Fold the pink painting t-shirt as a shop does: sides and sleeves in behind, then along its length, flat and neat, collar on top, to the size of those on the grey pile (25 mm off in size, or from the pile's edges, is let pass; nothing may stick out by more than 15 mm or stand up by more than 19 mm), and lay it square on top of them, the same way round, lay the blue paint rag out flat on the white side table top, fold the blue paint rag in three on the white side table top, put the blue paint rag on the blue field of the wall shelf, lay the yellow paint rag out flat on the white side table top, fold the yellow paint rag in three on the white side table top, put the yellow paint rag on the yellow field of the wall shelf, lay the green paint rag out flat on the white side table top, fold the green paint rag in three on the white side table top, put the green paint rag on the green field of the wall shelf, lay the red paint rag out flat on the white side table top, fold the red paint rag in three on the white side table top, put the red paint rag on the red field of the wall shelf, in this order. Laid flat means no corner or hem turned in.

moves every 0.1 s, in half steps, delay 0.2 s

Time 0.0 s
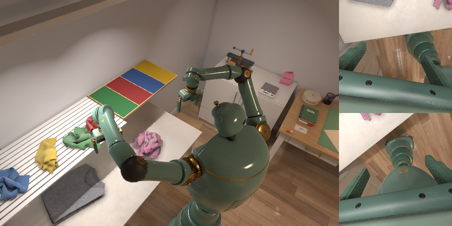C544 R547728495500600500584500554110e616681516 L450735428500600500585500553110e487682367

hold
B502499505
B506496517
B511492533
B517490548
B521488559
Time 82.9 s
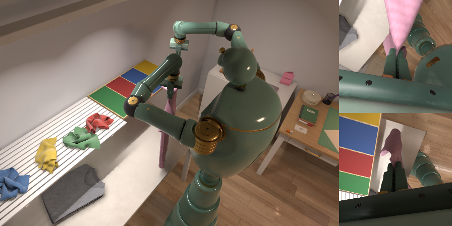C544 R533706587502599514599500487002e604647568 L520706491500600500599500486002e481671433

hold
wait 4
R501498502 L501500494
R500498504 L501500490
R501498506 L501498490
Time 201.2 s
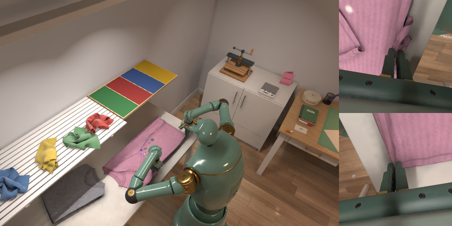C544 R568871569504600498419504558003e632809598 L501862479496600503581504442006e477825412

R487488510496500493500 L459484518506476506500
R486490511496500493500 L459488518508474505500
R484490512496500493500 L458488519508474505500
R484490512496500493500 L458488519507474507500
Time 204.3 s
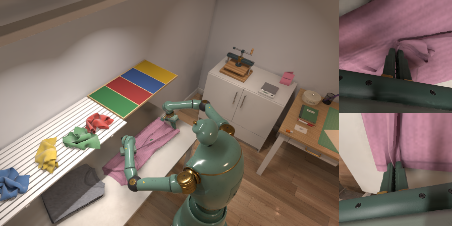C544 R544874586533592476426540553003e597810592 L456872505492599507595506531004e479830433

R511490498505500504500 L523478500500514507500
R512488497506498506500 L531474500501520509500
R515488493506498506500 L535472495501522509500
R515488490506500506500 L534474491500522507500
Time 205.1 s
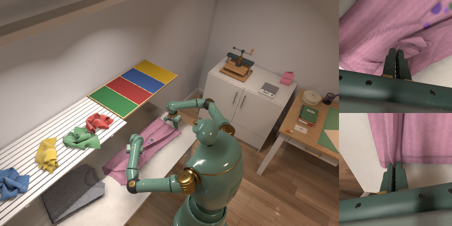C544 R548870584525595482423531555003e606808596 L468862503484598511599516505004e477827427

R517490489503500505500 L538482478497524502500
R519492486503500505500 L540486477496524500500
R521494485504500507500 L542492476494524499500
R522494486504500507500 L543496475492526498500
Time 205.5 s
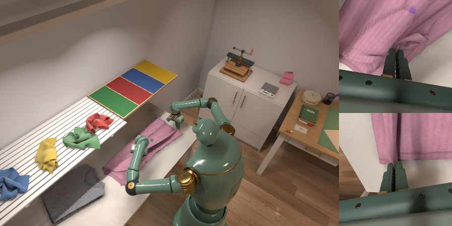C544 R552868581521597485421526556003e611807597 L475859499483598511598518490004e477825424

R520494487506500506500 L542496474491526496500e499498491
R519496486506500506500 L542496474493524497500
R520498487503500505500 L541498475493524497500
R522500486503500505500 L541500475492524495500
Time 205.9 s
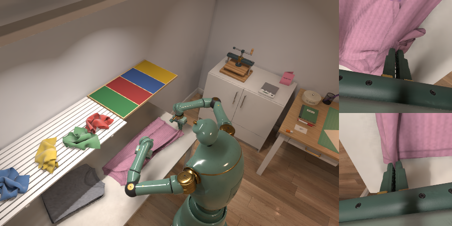C544 R556867578516598489420519557003e617806598 L484858493486599509594516471004e476824421

R519504486504500507500 L540506473492522495500
R519506486504500507500 L540512473492522495500
R521506485504500507500 L540516473493520493500
R522506486504500507500 L538518474493520493500
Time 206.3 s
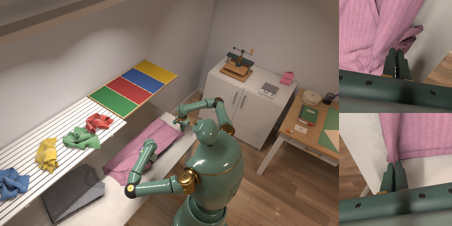C544 R560867576511599492419513558003e623807598 L492859488490599506588512454004e476823418

R519508486504500507500 L538518474493520493500
R520508487504500507500 L539518476494520494500e506516494
R520512487506500506500 L536520475495518496500
R518514487505500504500 L535522476495516496500
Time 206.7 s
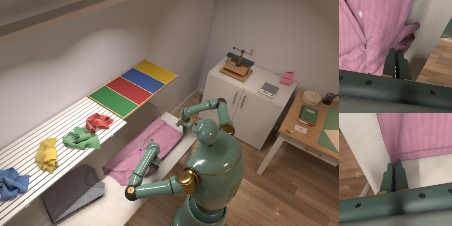C544 R565869573506600496419507558003e629808598 L501863482496600503581505441004e477825416

R519516488503500505500 L534526474497516495500
R518516491503500505500 L535528476498516497500
R515516490 L531528478499510498500
R514516492501500502500 L528528480499506498500e513528490
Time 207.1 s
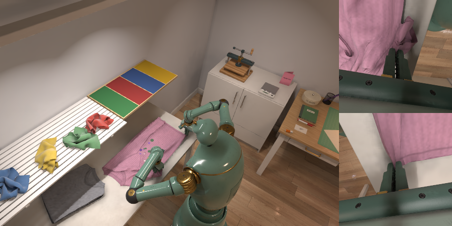C544 R569873570502600499419502558003e633809598 L508868477499600500573501431004e478829414

R510514494 L520522483499504498500
R507510496501500502500 L514514489
R503506498 L508508495
hold
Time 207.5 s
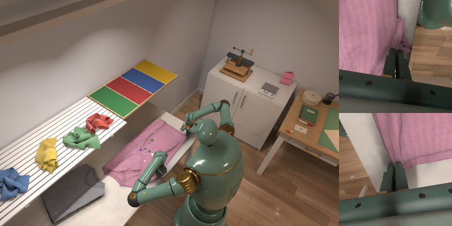C544 R571876569501600500419501558003e636811597 L513874473500600500570500428004e481834411

hold
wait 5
L502500499500500500515
L502500499500500500504
L502498499500500500508
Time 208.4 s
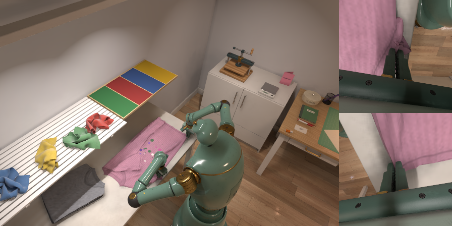C544 R571877568500600500419501558003e636811597 L514874473500600499570500428004e481835411

hold
hold
L499500498
L499498498500500500510
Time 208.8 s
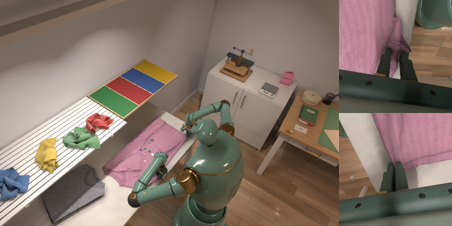C544 R571877568500600500419501558003e636811597 L514874473500600499570500428017e481835411

L499494498
L498484497500500500504
L496472493
L489466486500498500503
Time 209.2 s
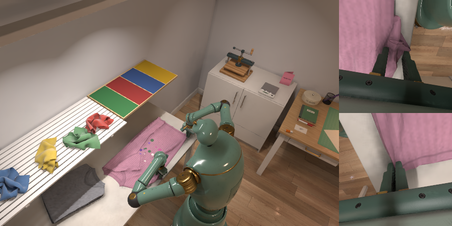C544 R571877568500600500419501558003e636812597 L514873472500600499570500428031e481834410

L476468477
L462472465500494500503
L447478453500490500500
L438484449500490500504e523478420
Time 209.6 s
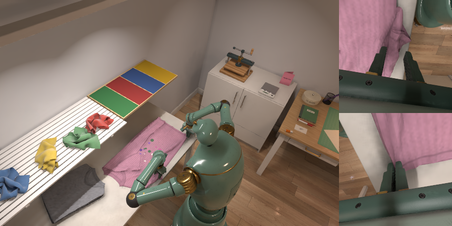C544 R571877568500600500419501558003e636811597 L511867470500600500570500429034e480828407

L434486451500488500500
L433486452500488500503
L434486451498488501500
L444488455498490501500
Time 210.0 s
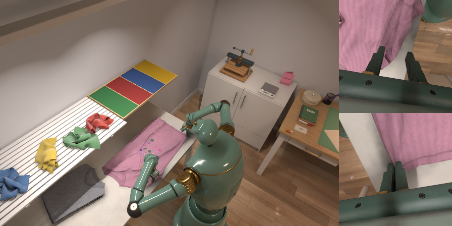C544 R571877568500600500419501558003e636812597 L496863458500600500577500436044e485821386

L458492467501494502500
L473494479501496502500
hold
L499498498498498501505
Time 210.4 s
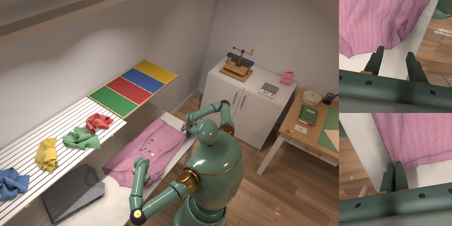C544 R571877568500600500419501558003e636812597 L485861450500600500580500440044e490816378

L500500500
L500500500500500500496
hold
hold
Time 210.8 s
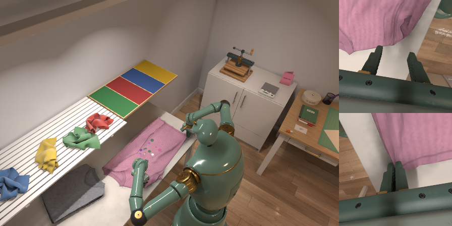C544 R571877568500600500419501558003e636812597 L484861449500600500581500441048e490816378

L504506500500506500500
L509514499500514500503
L516524499500520500500
L519532500500524500500
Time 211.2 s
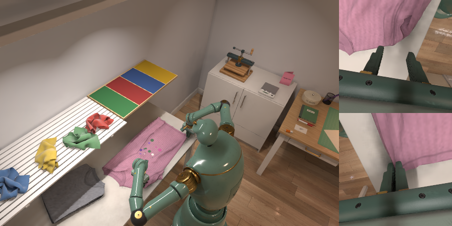C544 R571877568500600500419501558003e636812597 L484861449500600500580500440046e490816378

L519536500500528500500
L516536499500526500500
L512532500502516499500
L507528500502504499504
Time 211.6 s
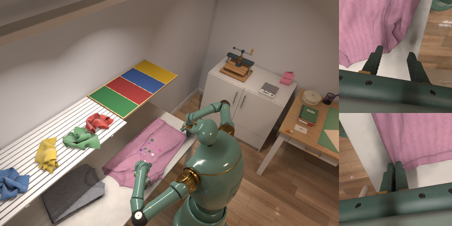C544 R571877568500600500419501558003e636812597 L488868449500600500568500427049e491818377

L502520499
L501514497500500500497
hold
hold
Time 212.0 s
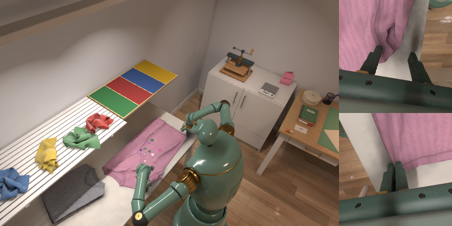C544 R571877568500600500419501558003e636812597 L489875449501600500563500422052e492821377

hold
hold
L500500500
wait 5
L502502499
hold
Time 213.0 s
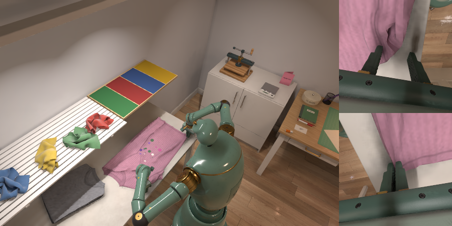C544 R571877568500600500419501558003e636812597 L489875449501600500563500422050e492821377

L500502500
hold
L500502500
hold
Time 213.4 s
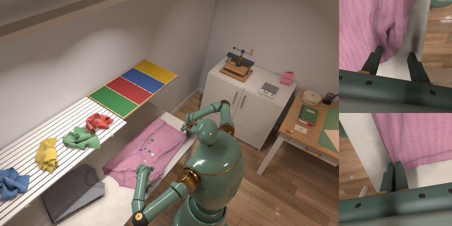C544 R571877568500600500419501558003e636812597 L489876449501600500563500422050e492821377

L501502502
L496502505
L494502506501500502490
L494500506
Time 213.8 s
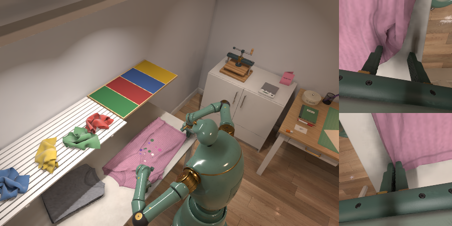C544 R571877568500600500419501558003e636812597 L489877449501600500563500422050e492821377

L495498508500500500490
L494498509
L494500509500500500490
L495500508
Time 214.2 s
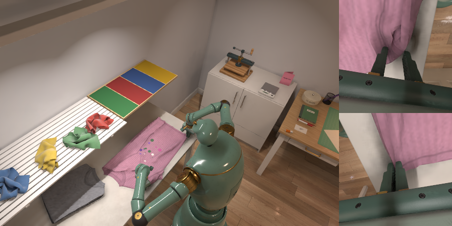C544 R571877568500600500419501558003e636812597 L487877451500600500563500422030e491823379

L495500508500500500490
L494502509
L494502506500500500495
L498502501500500500495
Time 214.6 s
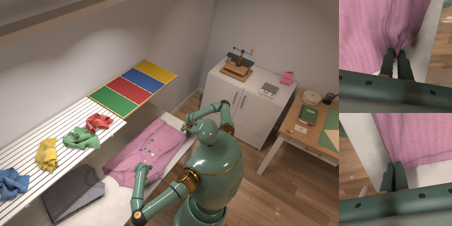C544 R571877568500600500419501558003e636812597 L486877453500600500563500422010e490824380

hold
hold
L500502500
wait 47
R502500499 L502500499498498501500
R504498500 L501496497
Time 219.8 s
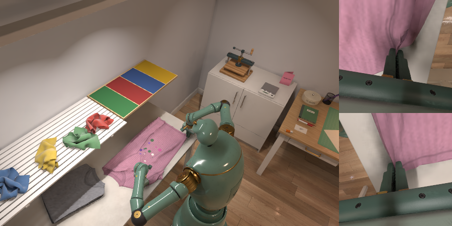C544 R571877568500600500419501558003e636812597 L486877454501600500563500422002e490825381

R504496500501498502500 L500490496501496502500
R503494498 L499486494501492502500
R502494496 L499486491498492501500
R501496497 L499488491498492501500
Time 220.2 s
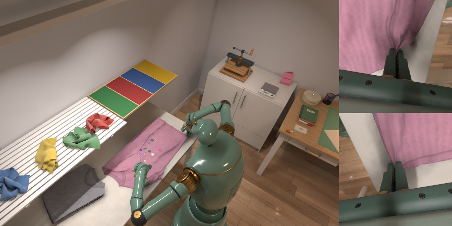C544 R572876568500600500418500558003e637811597 L485876453500600500565500424002e490824381

R502496496 L500492488500490500500
R507496496 L502494485500490500500
R507496496 L502496485500490500500
R507496496 L502496485500490500500
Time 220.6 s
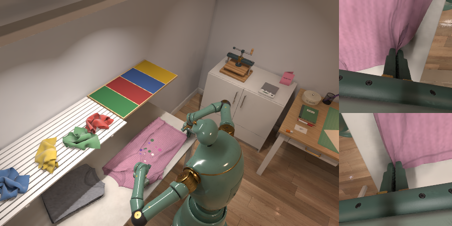C544 R573875568500600500418500558003e638811597 L485874450499600499571500429002e490821378

R504496495 L502496487500492500500
R502496496 L501496490500494500500
hold
hold
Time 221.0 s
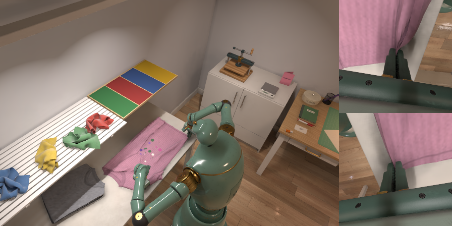C544 R573875567500600500418500558003e638811597 L486873447499600499575500434003e492818376

hold
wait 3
R498494501499500498500 L498494501499498498500
R497486502498500497500 L497488502498498497500
R495478503497500495500 L495480503496498493500
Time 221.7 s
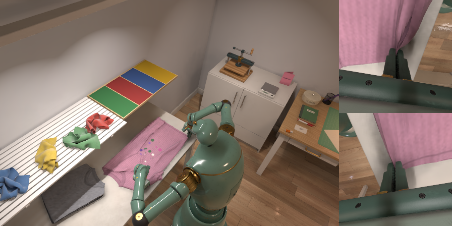C544 R573874567500600500418500558003e638810597 L486873447499600499575500434003e492818376

R492472505495500492500 L493474504493496493500
R487470510495500492500 L490472506493496493500
R484472512495500492500 L487476510495498492500
R482476513496500493500 L484480512496498493500
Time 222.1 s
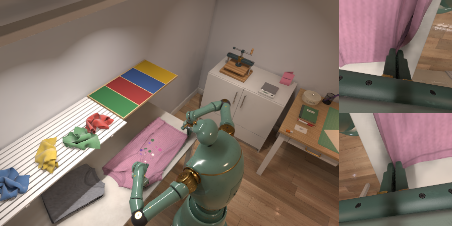C544 R572869568505600497418506558003e635808598 L484868448504600496576494436002e489819380

R481482514496500493500 L482482513494498494500
R479484515494500494500 L481484514494498494500
R479486515494500494500 L478486514494498494500
R476488515496500493500 L478490514494496494500
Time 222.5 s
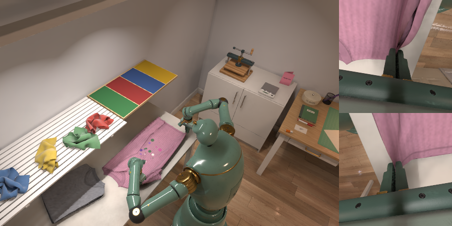C544 R568865571511599493419513557003e629806598 L480864451510599492577487437002e485820386

R475492516497500495500 L476492515496496493500
R475496516497500495500 L475494516496498493500
R476496518496500493500 L477496517495498496500
R477498519496500493500 L477500517495498496500
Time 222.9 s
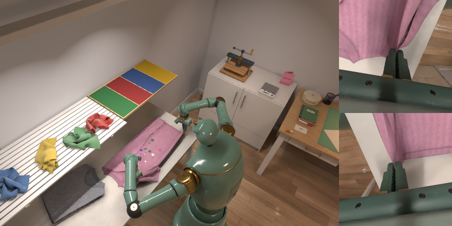C544 R563863574515598489420518557003e624805598 L476862454515598489578481440002e483820390

R476500518497500495500 L476502515495498496500
R476504518497500495500 L477502517497498495500e487492529
R476506518497500495500 L477504517496498493500
R479508515496500493500 L477506517494498494500
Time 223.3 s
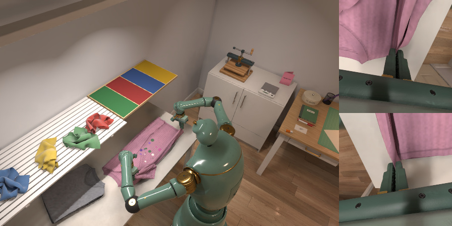C544 R556863578520597486421525556003e616805598 L470862458520597485577475442002e479819399

R479510515496500493500 L480510517494498494500e490492530
R479514515496500493500 L481512514497498495500
R481516514496500493500 L480514513497496495500
R484518512496500493500 L483518511494496494500
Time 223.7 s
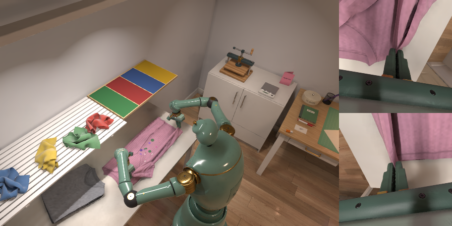C544 R551865582525595482422531555003e608806596 L465864462525595481577469444002e477818406

R487522513496500493500 L485520510494498494500e496500531
R490524511496500493500 L489522509496498493500
R492526505496500493500 L493524507496498493500
R495522503497500495500 L495522503494498494500
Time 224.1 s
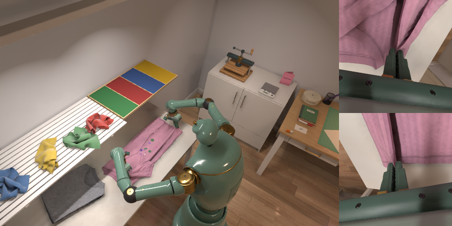C544 R548869585531593478424537553003e602808594 L461868465530593478576463447002e476818412

R497514502497500495500 L496514500495498496500
R500506500 L500506500
hold
R500498500
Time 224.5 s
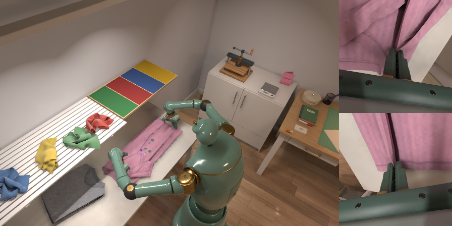C544 R547874586534591476426542553003e599810593 L460872466535591476575458450002e476820415

hold
hold
hold
R502498499500500500514 L500498500500500500505
R500498500500500500504
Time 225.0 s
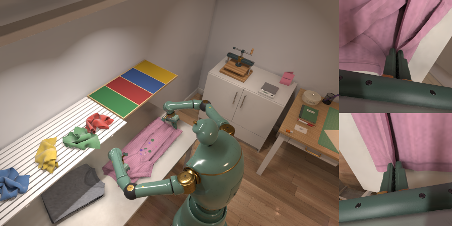C544 R546874586534591476426542552003e598811593 L460873466535591476575458450002e476820416

R500498500500500500508 L500498500500500500512
R498496501 L500496500
R497494502500500500508 L498496501500500500508
R495492503 L495492503
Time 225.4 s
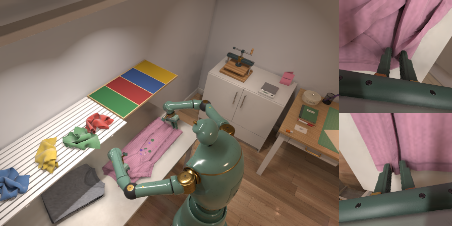C544 R546874586534591476426542552017e598810593 L460873466535591476575458450017e476820416

R492488505 L491488508500500500503
R487484510 L487484510
R484482512500500500505 L487480513
R489482512501504502500 L491476512502500503500
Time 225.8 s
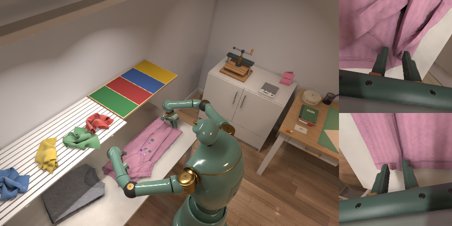C544 R545872587534591476426542552026e597810592 L458871467535590476575457450028e476819417

R495482510505508504500 L506474513504498507505
R504484507511516507500 L525474510507498512500
R514484503514522508505 L539474509510498515500
R518484503517526508500 L545474507511496517500
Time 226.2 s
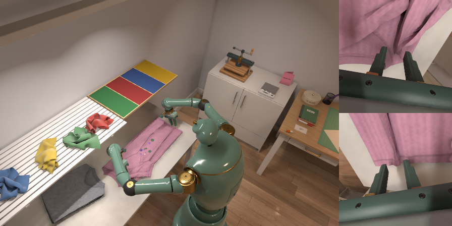C544 R542868590532592477428539557031e595808592 L458866470532592478577461450033e475816419

R517486504517526508503 L546476506511496517505
R515488502515524509500 L547478508511496514500
R517488501515526509500 L551480510511496514500
R516488499514526510500 L556490510508494514500
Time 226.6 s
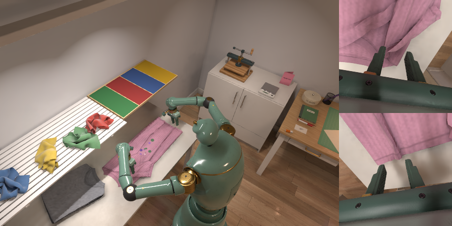C544 R546865591522596484438527574039e604805595 L467861471520597486583476449038e476815411

R515490493512526511503 L556504507507494512500
R514492492512526511500 L558512506507494512500
R514492492512526511500 L561514504508494509503
R513492490511528510500 L564516505508494509500
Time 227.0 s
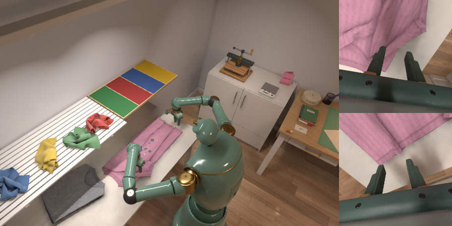C544 R549863590510599492455512588042e616802597 L481860474508599494587490452038e477815405

R513492490509526511500 L562516509506494510500
R510494494508520509500 L549510507505494508500
R508496497506514506505 L533506503505496504500
L516504499
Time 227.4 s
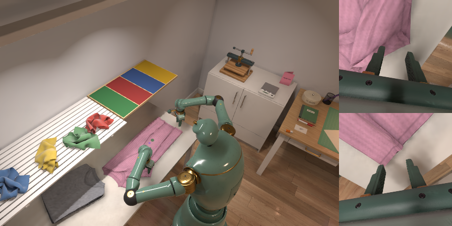C544 R552862588501600498470503595042e621801598 L492863475501600499589498455041e477817405

R501498497500502500497
L500500500500500500500
hold
hold
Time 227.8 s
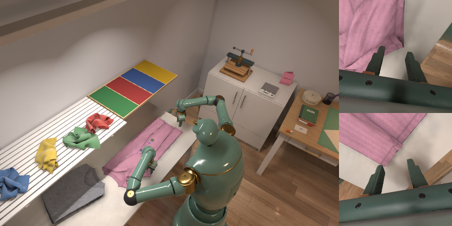C544 R552861588500600499475500597044e623801598 L495864475500600500590500456041e477818406

L502498499
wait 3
L510530501
L517560501498500501500
L516558499
L509540499
